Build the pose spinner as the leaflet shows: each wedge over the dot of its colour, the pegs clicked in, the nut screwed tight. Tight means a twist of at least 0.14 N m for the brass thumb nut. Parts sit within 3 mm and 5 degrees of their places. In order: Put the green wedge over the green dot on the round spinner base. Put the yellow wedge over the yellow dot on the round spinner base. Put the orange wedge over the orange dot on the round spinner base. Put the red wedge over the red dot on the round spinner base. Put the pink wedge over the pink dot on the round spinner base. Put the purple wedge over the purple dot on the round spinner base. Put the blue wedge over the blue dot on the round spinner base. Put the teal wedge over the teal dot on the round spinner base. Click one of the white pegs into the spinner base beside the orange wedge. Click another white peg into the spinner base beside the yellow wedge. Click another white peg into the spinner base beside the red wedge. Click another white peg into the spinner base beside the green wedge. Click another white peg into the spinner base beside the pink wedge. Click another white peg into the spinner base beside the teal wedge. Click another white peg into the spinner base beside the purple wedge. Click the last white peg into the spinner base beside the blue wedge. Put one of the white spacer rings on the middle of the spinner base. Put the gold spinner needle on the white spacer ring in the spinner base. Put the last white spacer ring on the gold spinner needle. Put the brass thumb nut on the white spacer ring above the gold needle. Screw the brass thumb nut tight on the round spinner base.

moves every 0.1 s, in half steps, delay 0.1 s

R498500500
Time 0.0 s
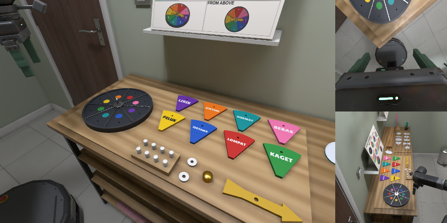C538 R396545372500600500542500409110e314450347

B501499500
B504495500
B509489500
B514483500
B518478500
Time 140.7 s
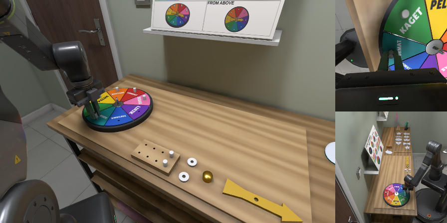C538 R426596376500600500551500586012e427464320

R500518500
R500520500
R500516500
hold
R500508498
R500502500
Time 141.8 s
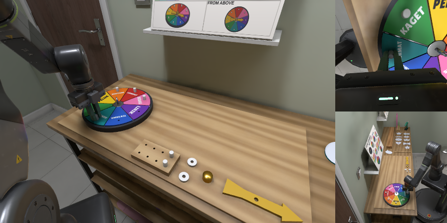C538 R426598376500600500551500586012e426465321

hold
R500494498500500500514
R500496498500500500511
hold
hold
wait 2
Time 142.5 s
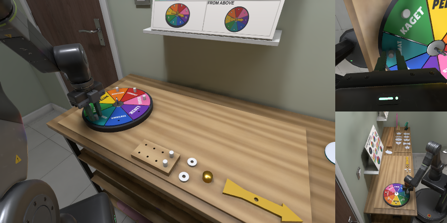C538 R426598376500600500551500586023e426464321

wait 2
R500488498
R503476497
R508460493
R517450489
R541452474
R569464456
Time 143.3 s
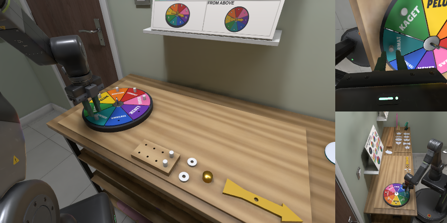C538 R428590375500600500551500586023e429461315

R595476441
R609488434
R616498432
R616502432
R614506429
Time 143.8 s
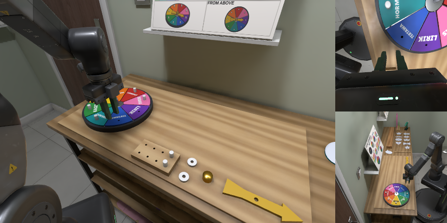C538 R452585360500600500551500586023e440455303

R615510427
R613518427
R613524427
R605528431
R597530440
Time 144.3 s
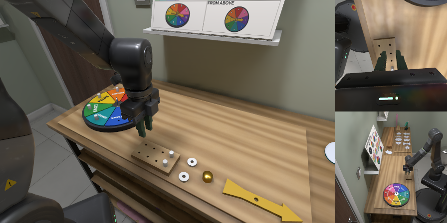C538 R482589342499600500551500586023e452454298

R572524454
R546518469
R522510484
hold
hold
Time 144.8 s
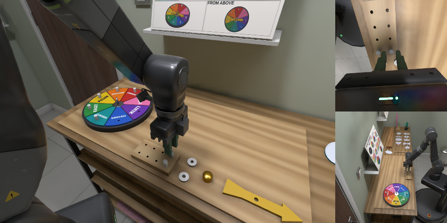C538 R498594331500600500551500586023e462456300

hold
hold
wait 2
R498498500
hold
hold
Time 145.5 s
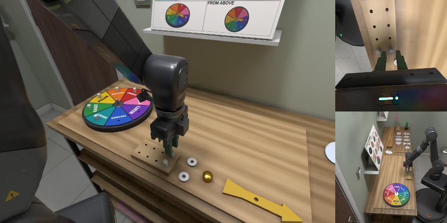C538 R498594331500600500551500586023e462456301

hold
R500508498
R498518498
R496526499
R496528501
R498520500
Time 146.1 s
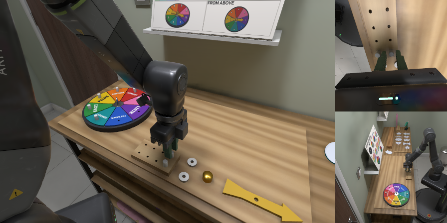C538 R498598331500600500551500586023e463457304

R500512500
hold
hold
R500498498500500500477
hold
hold
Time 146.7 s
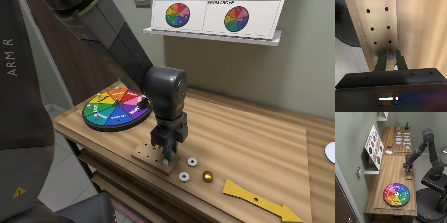C538 R498601332500600500551500586023e465459307

hold
hold
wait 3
R500490498
R500478498
R500460502
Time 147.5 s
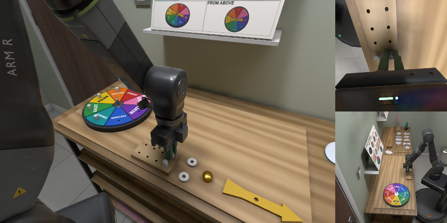C538 R498600331500600500551500586012e465458306

R496446507
R485442523
R472448543
R455464572
R444478594
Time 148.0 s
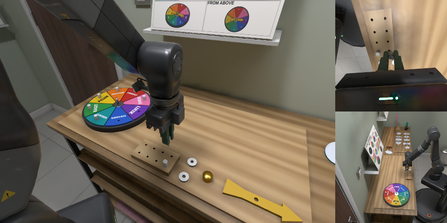C538 R495587337501600500551500586012e457454297

R438492605
R437500609
R436510611
R437516609
R438522603
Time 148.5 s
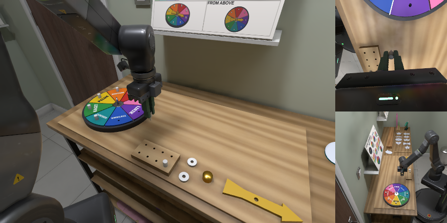C538 R479585364501600499551500586012e451457309

R445524592
R458520570
R474514545
R487508522
hold
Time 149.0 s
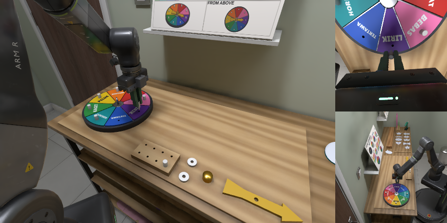C538 R466590385500600500551500586012e446465324

hold
hold
hold
R500506500
R498514500
R498516500
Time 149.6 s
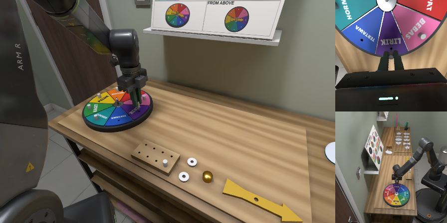C538 R466592387500600500551500586012e446466325

R498514498
R500512498
R502512498
R502510498
R500510498
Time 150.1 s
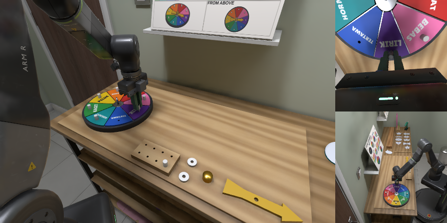C538 R465596387500600500551500586012e446467328

R500512498
R500516498
R500518500
R500522500
R500518500
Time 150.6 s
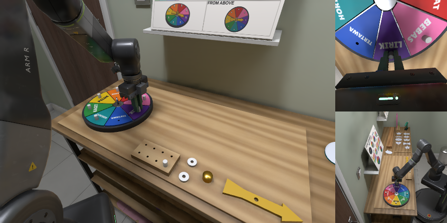C538 R465599387500600500551500586012e446469330

hold
R500510500
R500504500
R500500500
R500496500
R500494500
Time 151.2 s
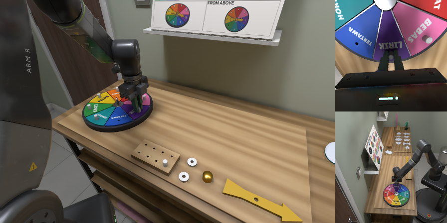C538 R465599387500600500551500586012e446469330

hold
hold
R500494500502500500514
R500494500502500500511
hold
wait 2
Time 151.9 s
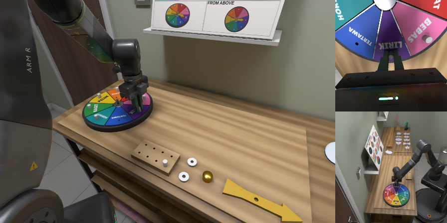C538 R466598387500600500551500586012e446469330

hold
hold
hold
R499490496
R499478496
R502460492
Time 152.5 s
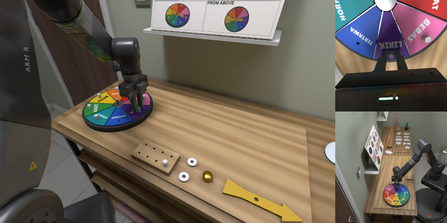C538 R465597387500600500551500586023e446468329

R508448481
R518450455
R531460427
R545478401
R552492387
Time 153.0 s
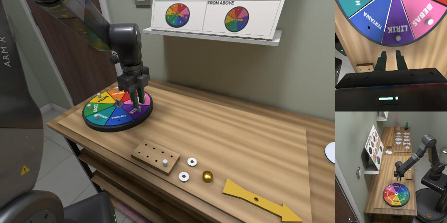C538 R470585376500600501551499586023e447461317

R555504381
R556512379
R554518379
R550524378
R548528384
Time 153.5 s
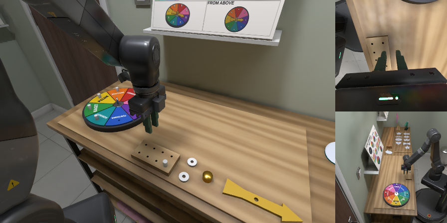C538 R485588344500600501551499586023e453455301

R547528398
R535522424
R521516451
R509508477
R504502493
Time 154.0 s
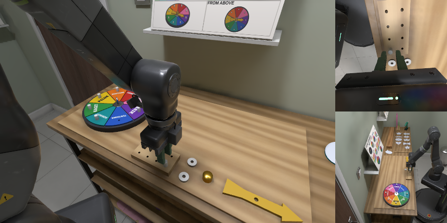C538 R493594324500600501551499586023e459454296

hold
hold
R498508500
R498516500
R498524500
R498528500
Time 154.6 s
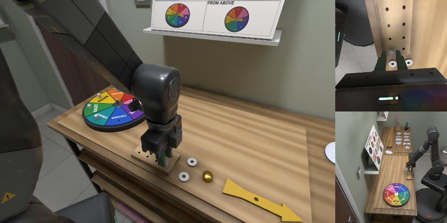C538 R493596323500600500551500586023e460455298

R500522500
R500512500
hold
hold
R500500498
R500500498500500500477
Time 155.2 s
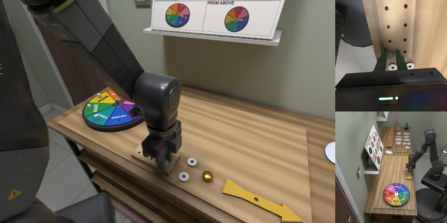C538 R493601323500600500551500586023e463457303

hold
hold
hold
hold
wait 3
R500488500
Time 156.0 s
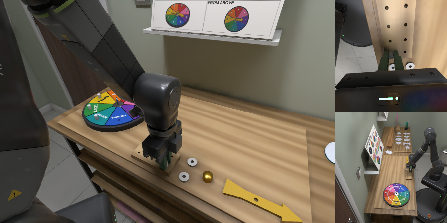C538 R493601323500600500551500586012e463457303

R500476500
R498458500
R493444505
R477440521
R458450542
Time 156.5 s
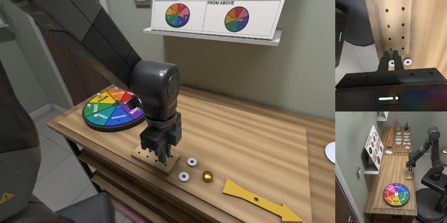C538 R493592324500600500551500586012e458453294

R435466570
R419482588
R411494597
R411502597
R413512597
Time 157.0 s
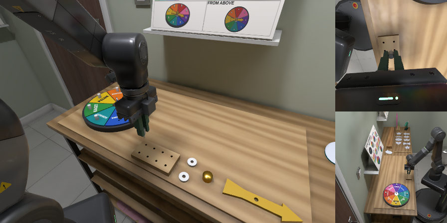C538 R476584343501600500551500586012e448452293

R413518595
R417520594
R424522585
R442522565
R462518541
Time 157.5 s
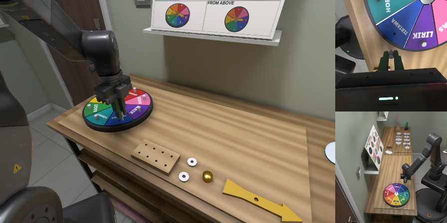C538 R453588368501600500551500586012e440458311

R482510518
hold
hold
hold
hold
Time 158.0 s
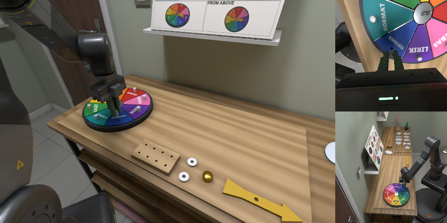C538 R448591373500600500551500586012e438460315

R502508498
R502516500
R502518500
R500514500
R500510498
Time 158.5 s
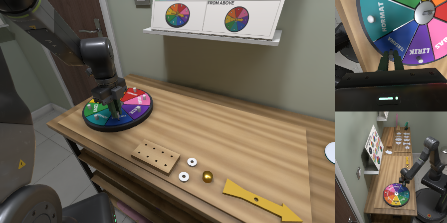C538 R448594374500600500551500586012e438461318

R500510498
R501510496
R500510498
R500512498
R500516498
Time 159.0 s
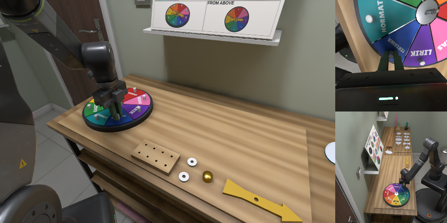C538 R448597373500600500551500586012e438463320

R500518498
R500520498
R500518498
hold
R498510498
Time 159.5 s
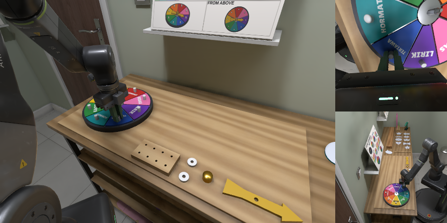C538 R448599373500600501551499586012e437464322

R498504498
R498500498
R500496498
R500494498
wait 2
R500494498500500500514
R500496498500500500511
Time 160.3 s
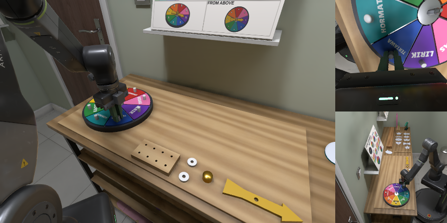C538 R448599373500600500551500586012e437464321

hold
hold
hold
hold
hold
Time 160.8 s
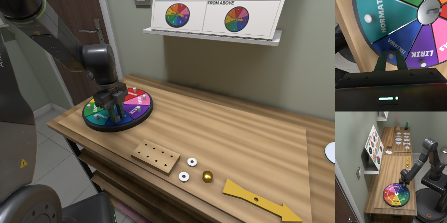C538 R448598373500600500551500586023e437463321

hold
R500488500
R500476498
R506460493
R515450487500500500521
R539452474
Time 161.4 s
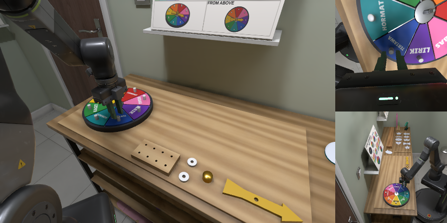C538 R449592373500600500551500586023e438461317

R561464458
R581482440
R594496429
R603506425
R607510425
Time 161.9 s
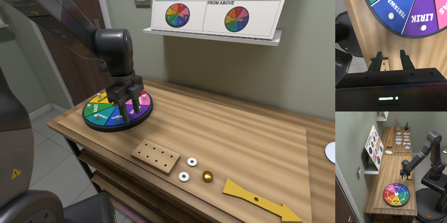C538 R468586359500600500551500586044e446456305

R606516427
R605522425
R603528425
R600532426
R596536429
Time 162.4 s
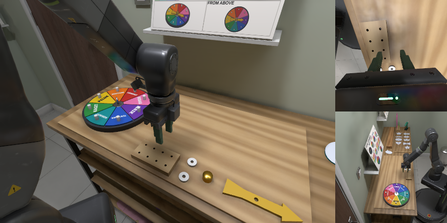C538 R496592340499600501551500586044e458456302

R586536435
R564528451
R541520470
R519512488
R507504497
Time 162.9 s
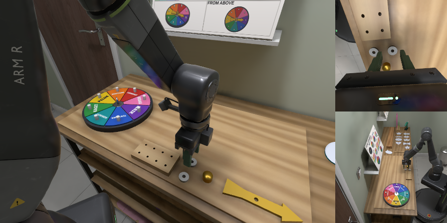C538 R513599327499600500551500586044e473460304

hold
hold
R498510500
R498520502
R500526502
R500524502
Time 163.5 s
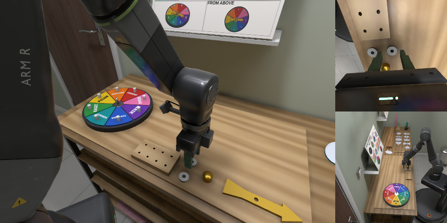C538 R513602327500600500551500586044e475461306

R498518500
hold
hold
R500500498500500500460
R500500498500500500460
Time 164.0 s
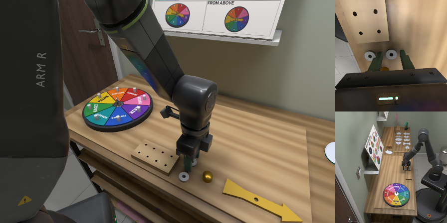C538 R513605328500600500551500586044e477463309

R498500500500500500460
R498498500
R498498498500500500460
hold
hold
hold
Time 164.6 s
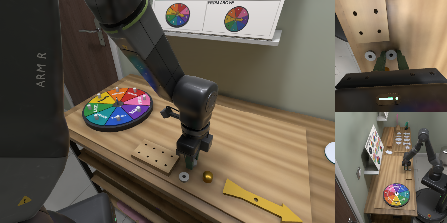C538 R513605328500600500551500586027e477463309

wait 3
R500490502
R497480505
R483466519
R466458533
R443458555
R423464571
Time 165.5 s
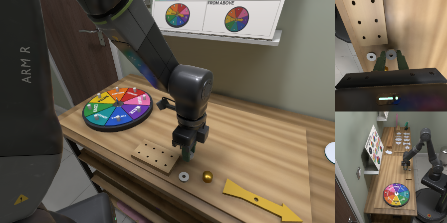C538 R510599332500600500551500586027e471460306

R412470581
R409474584
R411476589
R412478591
R410480591
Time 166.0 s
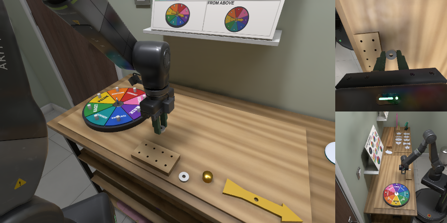C538 R487591353501600500551500586027e456458308

R408482590
R408488590
R410494593
R408498592
R408502590
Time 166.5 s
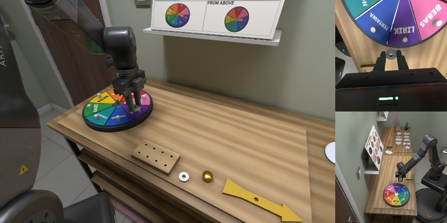C538 R463587377501600500551500586027e445461317

R413504585
R423506577
R442504559502500500500
R465504537
R486502517
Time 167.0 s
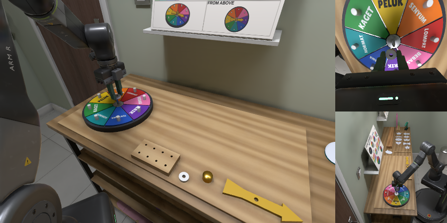C538 R442589399501600500551500586027e435469329

hold
R500498500
hold
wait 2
R502502500
R502506500
